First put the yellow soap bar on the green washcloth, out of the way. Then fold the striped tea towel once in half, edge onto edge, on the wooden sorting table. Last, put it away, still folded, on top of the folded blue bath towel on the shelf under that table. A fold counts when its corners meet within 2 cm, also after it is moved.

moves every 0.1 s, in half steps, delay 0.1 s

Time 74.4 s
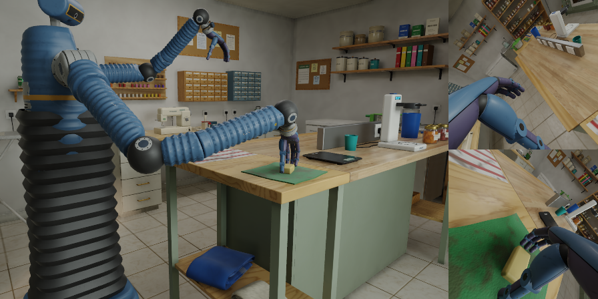C510 R560568541500600500542500591095t515485641i523595642m506595642r489595637e441544480 L490451703500600500423500437116t515527639i523389642m506389642r490388637e379467737

Rt500502500
R496494501 L494498499t500499501i500502500m500502500r500502500
R494480501 L486512489500504500500t500496502i500505500m500505500r500505500e497502504
R489462502 L476530477500506498500t500493502i500508500m500508500r500508500e480502521
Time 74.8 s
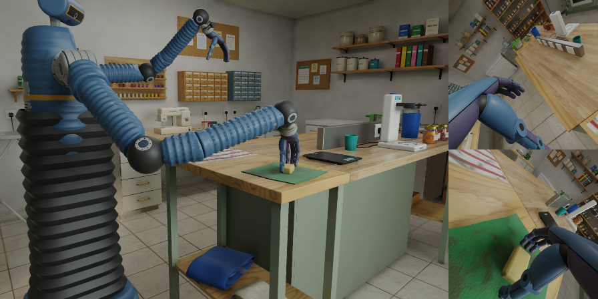C510 R560568541500600500542500591093t515488641i523595642m506595642r489595637e441544480 L490452702500600500422500437116t515526639i523390642m506390642r490390637e379467737

R479440506 L462550465501510496500t500490502i500510500m500510500r500510500e462494540
R468432510t500500502i500498500m500498500r500498500e501488494 L451568455501514496500t500489501i500510500m500511500r500511500e451488548
R452428516505500497500t500502502i500495500m500495500r500495500 L448568450501516496500t500491503i500511500m500511500r500511500e449474546
R435460521511498498500t500509500i500491500m500492500r500492500 L446582450501516496500t500489501i500511500m500511500r500510500e463514534
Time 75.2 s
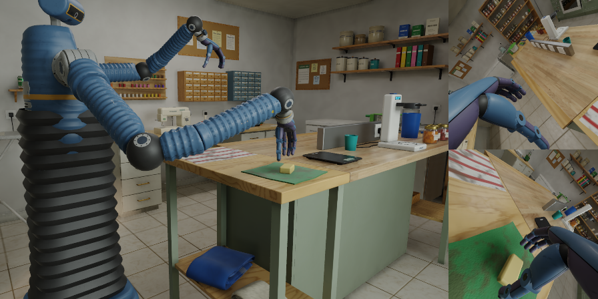C510 R557557542500600500542500591093t515487642i523595642m506595642r489595637e441541478 L484461695502600501418503443100t515517641i523401642m506401642r490401637e371465745

R429476524513496496500t500512500i500490500m500490500r500490500 L449578446499516496500t500489500i500511500m500510500r500510500e478542522
R426488525513496496500i500495500m500495500r500495500 L451576447499516496500t499491499i501500500m500501500r500505500e487550514
R422500527513496496500i500496500m500495500r500496500 L450578448501516496500t499498502i500502500m500499500r500503500
R420498526513496496500r500498500 L450576448501516496500t500508498i500502500m500502500
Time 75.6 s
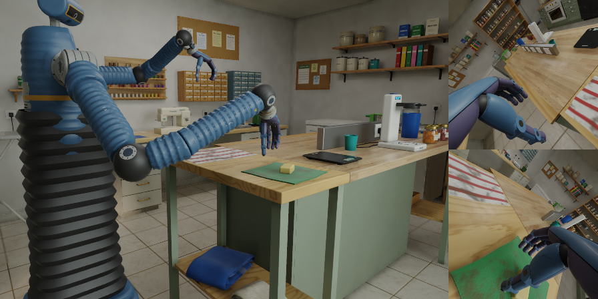C510 R541552548504599509540490591074t515496646i523584642m506585642r489585637e432549476 L472481683506600502411506454078t514505646i523412642m506412642r490413637e363471752

R420498526513496496500t500495500m500499500 L448576448501516496500t500508499i500505500m500505500r500504500
R420500526515496497500t500502500i500495499m500497499 L448576448501516496500t500502497i500505500m500505500
R420500526515496497500t500499498i500499500m500499500 L448576450501514496500t500494498m500504500e489548504
R422500527513496496500t500505498 L450576450501514496500t500490499
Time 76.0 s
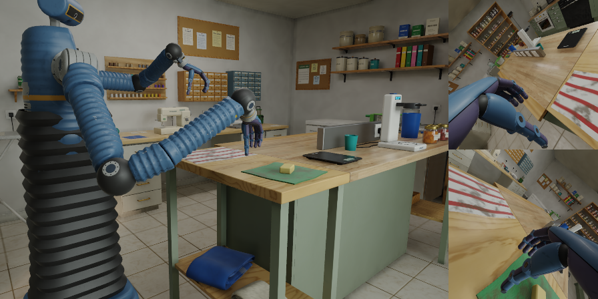C510 R524553554507598519537479591069t515496644i523580642m506582642r490583638e419560477 L462498672510599502407510465078t514510643i523417642m506416642r490417637e359483755

R422498525513496496500t500498499i500499500m500499500 L450574448501516496500t501494501i500504500
R422498525513496496500t500507502i499495499m500497499 L450576448500516498500t501484504i499511499m500506499
R422500527513496494500t500502500i500501500m500501500 L450576448501516496500t500500499i500499500m500501500
R422500527513496494500m500502500 L450576450501516496500t500505498m500499500e490574490
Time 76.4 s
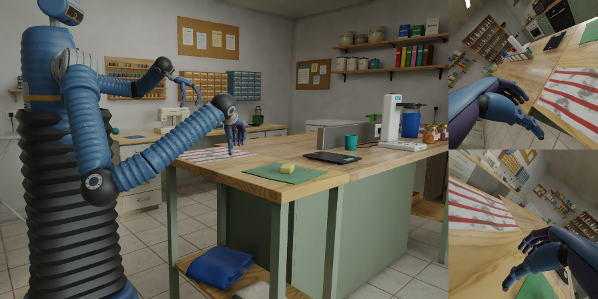C510 R508553560510595529533470589063t515501643i523578641m506580642r490583638e406570479 L452515661513599502404513475058t515496645i523425642m506421642r490417637e356493756

R422500527515494497500 L448576450501516496500t500506498
R422500527515494497500 L448576448501516496500t500497501i499500500m500499500
R422504527513496496500e428542530 L450578448501516496500t500497500i500499500m500499500
R422506527513496496500 L450576448501516496500
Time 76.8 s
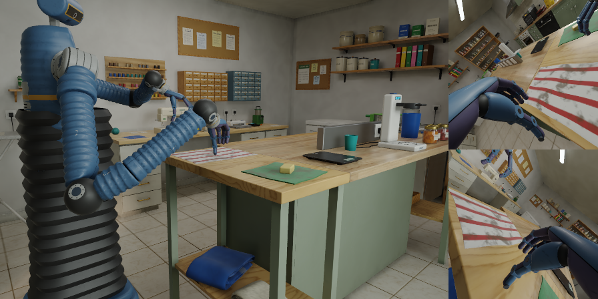C510 R492554567512591539529459587065t515502643i523582642m506582642r490583638e391579483 L442532650517599501402517487066t515500643i523419642m506418642r490417637e353508755

R422512527513496496500 L448574448501516496500e490550488
R424516525511496496500 L447572446501516496500e490550486
R426522525507498497500 L445570443501510496500e495554481
R433526525 L447564444500504498500e503556472
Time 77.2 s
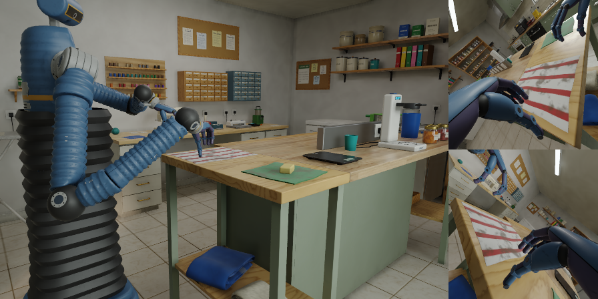C510 R477557573514587546525451584065t515502643i523582642m506582642r490583638e373586489 L431548639520598500402520498066t515498643i523418642m506418642r490417637e350519752

R446526521 L455552453e507546471
R461520515 L466536465
R479510506 L481516482
R491502503 L493504495
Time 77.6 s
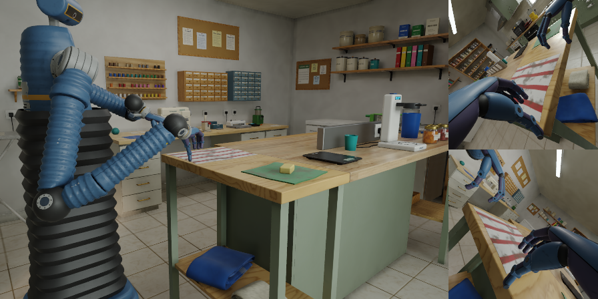C510 R466562577515587547525451583065t515502643i523582642m506582642r490583638e360589492 L423558629520598500402520499066t515498643i523418642m506418642r490417637e351528747

hold
hold
hold
hold
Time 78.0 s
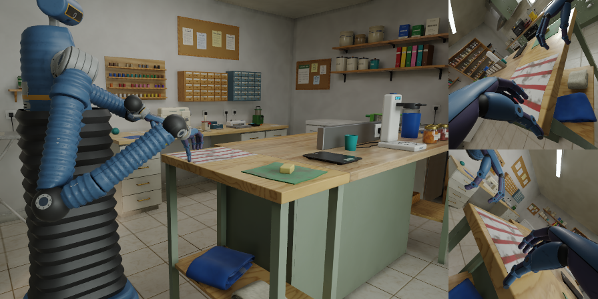C510 R466563577514587547525451583065t515502643i523582642m506582642r490583638e359589492 L423559629520598500402520499066t515498643i523418642m506418642r490417637e351529746

L496496501
L496494501
L496494501
hold
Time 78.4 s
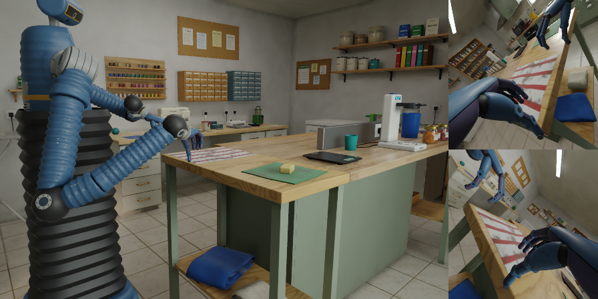C510 R466563577514587547525451583065t515502643i523582642m506582642r490583638e359589492 L423558629520598500402520499066t515498643i523418642m506418642r490417637e351529747

hold
R498502502500504500500t500498499i500501500m500501500r500501500 L500506500501496494500t500502500i500499500m500499500r500499500
R499510506500510500500t500495499i500504500m500504500r500504500 L502516500502490490500t500505499i500496500m500496500r500496500
R500520510500514500500 L506528501503482484500
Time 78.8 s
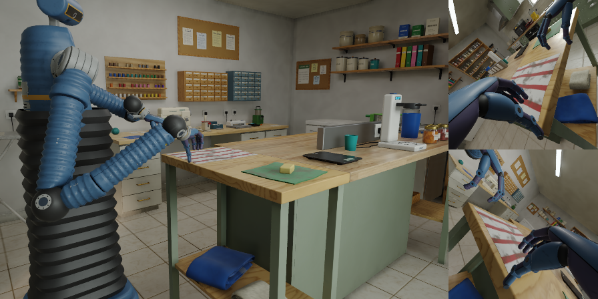C510 R467563577515587547527451583066t515502643i523582642m506583642r490583638e358589492 L423559630522597501403522497067t515500643i523417642m506417642r490416637e351530746

R502526513500518500500 L508536499504478478500r500498500e501544472
R504528513500522500500 L510540500505476474500e502546468
R504528513500522500500 L510540500505474474500e502548464
R502528511500518498500e465502512 L510540500504474476500e501548462
